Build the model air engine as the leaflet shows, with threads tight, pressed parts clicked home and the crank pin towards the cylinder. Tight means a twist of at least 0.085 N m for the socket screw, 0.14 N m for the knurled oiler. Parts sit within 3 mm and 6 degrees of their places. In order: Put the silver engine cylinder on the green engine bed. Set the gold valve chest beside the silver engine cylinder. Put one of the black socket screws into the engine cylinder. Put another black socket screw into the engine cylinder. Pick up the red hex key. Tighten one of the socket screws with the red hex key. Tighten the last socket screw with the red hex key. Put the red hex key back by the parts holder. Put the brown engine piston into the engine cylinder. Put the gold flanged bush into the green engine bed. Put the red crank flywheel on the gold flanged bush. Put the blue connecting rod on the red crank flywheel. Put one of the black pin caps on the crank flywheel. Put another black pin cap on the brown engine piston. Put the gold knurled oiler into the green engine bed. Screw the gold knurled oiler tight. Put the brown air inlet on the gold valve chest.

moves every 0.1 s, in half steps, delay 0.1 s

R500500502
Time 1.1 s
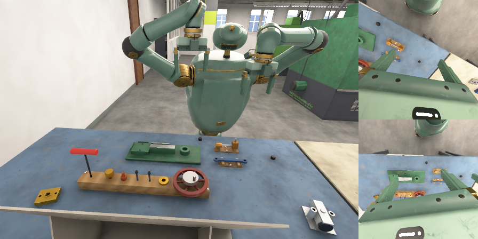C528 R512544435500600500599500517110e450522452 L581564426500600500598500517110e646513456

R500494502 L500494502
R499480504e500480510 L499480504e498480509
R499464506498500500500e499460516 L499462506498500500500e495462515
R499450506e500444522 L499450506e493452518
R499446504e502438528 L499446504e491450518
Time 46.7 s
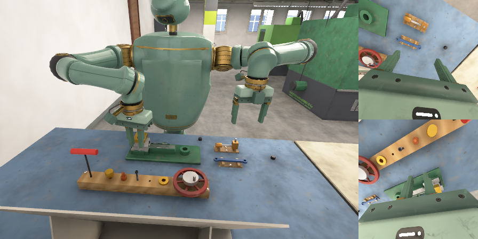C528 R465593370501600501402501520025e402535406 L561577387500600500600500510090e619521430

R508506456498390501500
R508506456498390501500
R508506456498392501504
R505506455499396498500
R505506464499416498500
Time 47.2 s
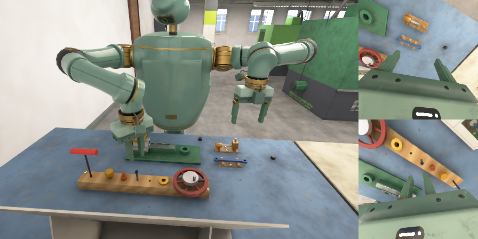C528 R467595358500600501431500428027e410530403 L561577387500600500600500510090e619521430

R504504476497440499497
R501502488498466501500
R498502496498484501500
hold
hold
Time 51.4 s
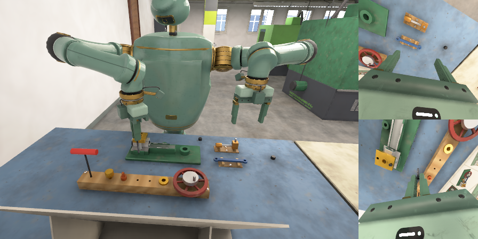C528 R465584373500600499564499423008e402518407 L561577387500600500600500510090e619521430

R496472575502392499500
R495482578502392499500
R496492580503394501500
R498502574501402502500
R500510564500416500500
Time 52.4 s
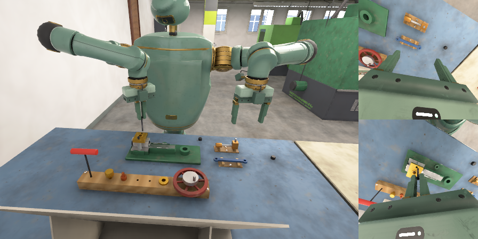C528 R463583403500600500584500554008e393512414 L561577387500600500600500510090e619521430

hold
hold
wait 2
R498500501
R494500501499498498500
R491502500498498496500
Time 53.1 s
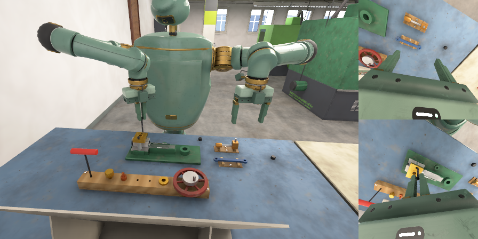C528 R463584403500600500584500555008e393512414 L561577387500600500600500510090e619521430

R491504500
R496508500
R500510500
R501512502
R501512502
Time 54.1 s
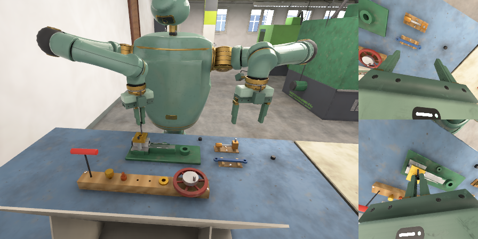C528 R462589403502600499583499555008e392516414 L561577387500600500600500510090e619521430

hold
hold
hold
R501512502
R500524500
R497532499
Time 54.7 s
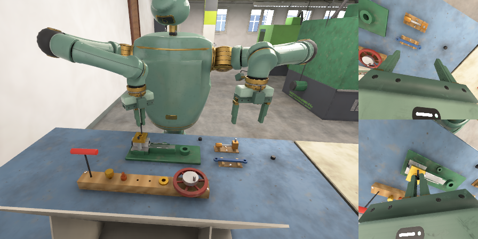C528 R462591403502600499583499555008e392517413 L561577387500600500600500510090e619521430

R497530499
R500530500
R500528500500508500500
R500516500500548500500
R500504500499592498500
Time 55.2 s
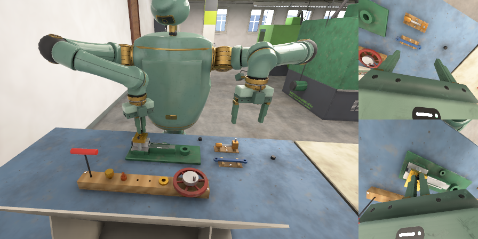C528 R462599403502600500584499554008e393522411 L561577387500600500600500510090e619521430

R500504500499614498500
R500504500500618500500
R500502500500618500500
R500502500500618500500
R500502500499618498500
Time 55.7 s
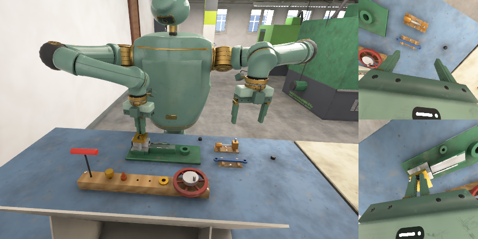C528 R461599403500600498592499462008e392527411 L561577387500600500600500510090e619521430

R500502500499618498500
R500502500499618498500e496540502
R500502500500618500500
R500502500500618500500
R500504500499618498500
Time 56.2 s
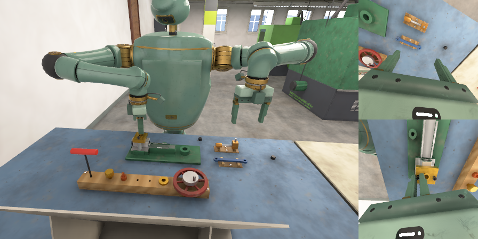C528 R461599403498600499511499401008e391536411 L561577387500600500600500510090e619521430

R500504500499618498500
R500504500500620500500
R500504500500620500500
R500504500500618500500
R500504500500618500500
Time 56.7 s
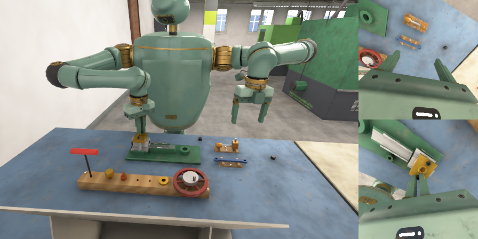C528 R462599404498600501418499443008e391544412 L561577387500600500600500510090e619521430

R500504500500618500500
R500504500500618500500e502548510
R499502498500618500500
R499504498500620500500e502534508
R499504498500620500500e500516504
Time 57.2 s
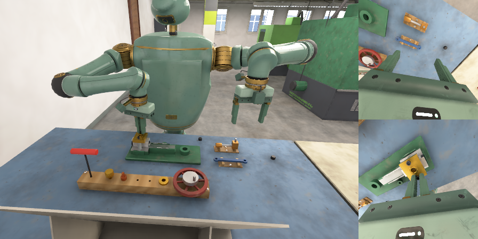C528 R462599403500600502411499545008e391555414 L561577387500600500600500510090e619521430

R499502498500618500500e499506503
R499502498500620500500e500508504
R496502497503620501500e500508504
R497502499502614499500
R497504499500590500500
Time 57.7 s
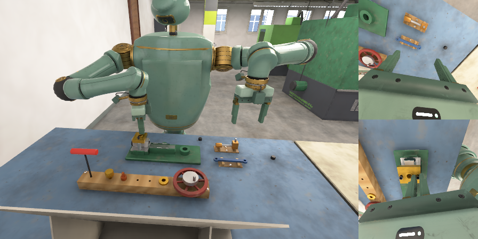C528 R463599403502600501497499600008e391558415 L561577387500600500600500510090e619521430

R497504499503564501500
R497504499503534501500
R498504501500512500516
hold
hold
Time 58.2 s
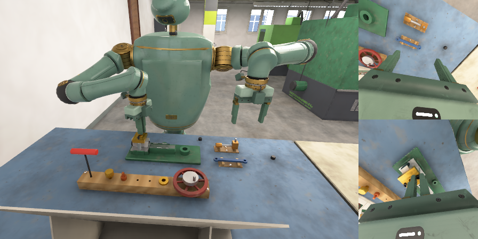C528 R462599403502600500545499589022e392562416 L561577387500600500600500510090e619521430

hold
hold
hold
R496480500501496502500
R493458499501488502504
R489454492500468500500
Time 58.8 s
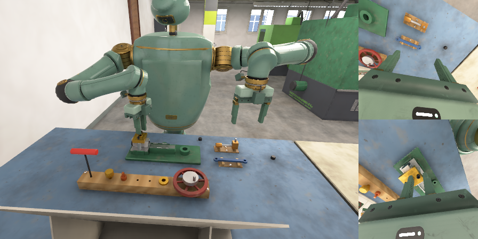C528 R462597402502600500543499590024e392561416 L561577387500600500600500510090e619521430

R485466483499444498506
R482478475499420498500
R479484470498404501507
R478486468498396501500
R476484467498396501506
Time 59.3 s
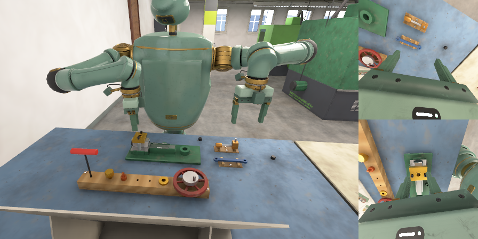C528 R458590397502600500479500598041e388549415 L561577387500600500600500510090e619521430

R476484467497396499500
R476486467497394499506
R477488465497394499500
R476488463498394501506
R475488465498396501500
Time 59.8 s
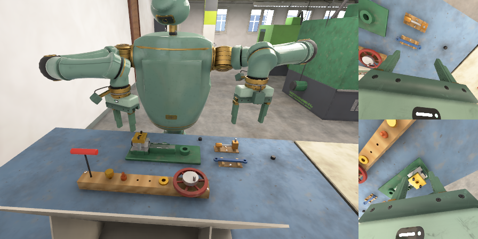C528 R451586388502600501408502538059e384538416 L561577387500600500600500510090e619521430

R476488467497396499506
R477488469497394499500
R475486470497394499506
R477488469498396501500
R477488466498396501506
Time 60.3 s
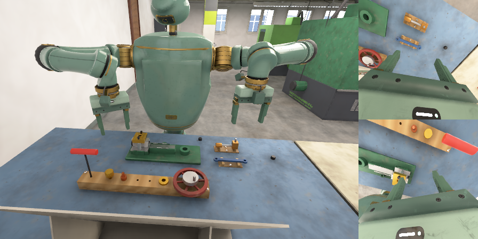C528 R445583379502600501416502446071e383529417 L561577387500600500600500510090e619521430

R477488466498394501500
R477488466497394499506
R477492466497394499500
R475496465498394501506
R475498465498394501500
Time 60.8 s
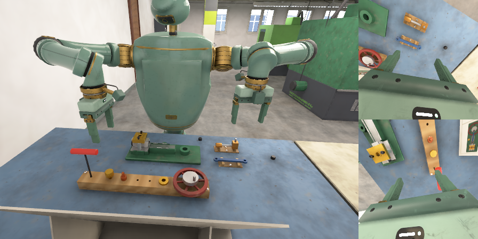C528 R438581370501600500497500400089e384523418 L561577387500600500600500510090e619521430

R475496465498396501506
R476496467500396500500
R476494467500394500506
R477498466498394501500
R478498468498400501503
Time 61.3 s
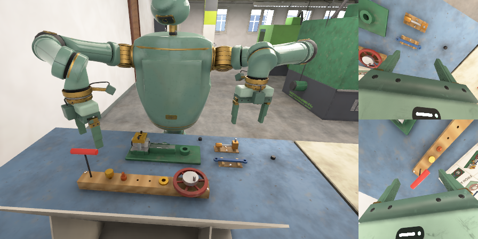C528 R432580360501600501580500441101e386519417 L561577387500600500600500510090e619521430

R482498475498422501500
R488496484498446501500
R491496491498468501500
R494498496500484500500
hold
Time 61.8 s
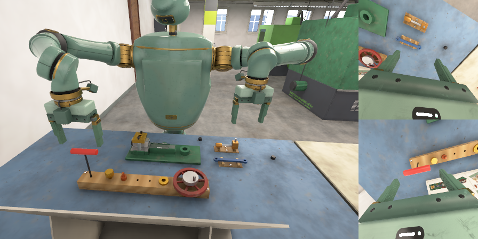C528 R428580355500600500600500491104e388517416 L561577387500600500600500510090e619521430

hold
hold
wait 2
R498512505499500498500
R496526511496500495500
R496542511496500495500
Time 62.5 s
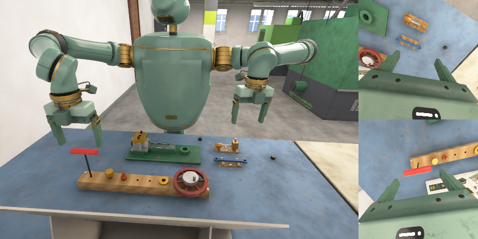C528 R428582356501600500600499492104e388518416 L561577387500600500600500510090e619521430

R498548505497500495500
R502544504
R503532501
R501516502498500501500
hold
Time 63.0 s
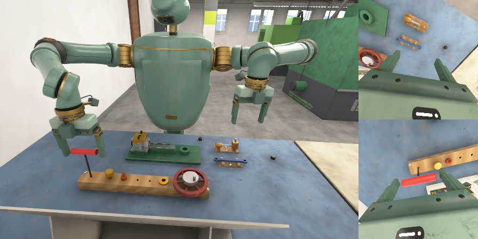C528 R428592357504600498600496492104e384524417 L561577387500600500600500510090e619521430

hold
R500500500500500500486
hold
hold
R500498500
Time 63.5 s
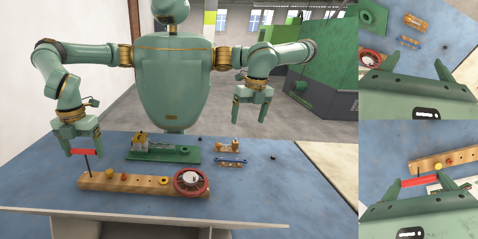C528 R427592357504600497600496492090e384525417 L561577387500600500600500510090e619521430

R500498500500500500480
hold
hold
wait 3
R501476502
R501450502
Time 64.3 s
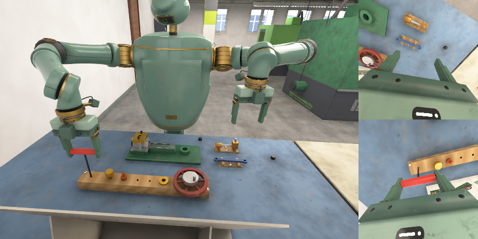C528 R427592357503600498600496492079e384525416 L561577387500600500600500510090e619521430

R505436506500498500500
R515436513500496500500
R532448529501490502500
R544460546501484502500
R553468561501480502500
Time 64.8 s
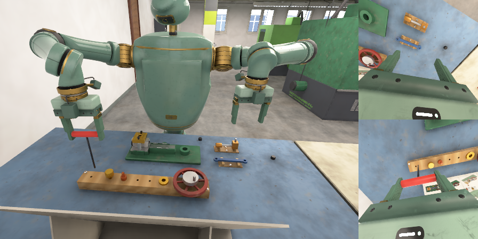C528 R432578361503600498600497497079e385517418 L561577387500600500600500510090e619521430

R558470567501478502500
R564472569503476501500
R567472568504476503500
R572470568504476503500
R572470568503476501500
